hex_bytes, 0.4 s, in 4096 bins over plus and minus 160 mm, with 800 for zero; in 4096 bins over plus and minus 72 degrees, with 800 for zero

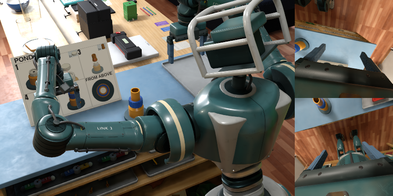R 117 613 1065, 0 100 0, 91 0 42, 110. L -309 736 939, 2 100 1, -91 2 -41, 110. Base. Camera 1002, -2 60 80, 100 3 0

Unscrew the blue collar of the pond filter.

8008008008008008000008398528948837D68C9000800800800
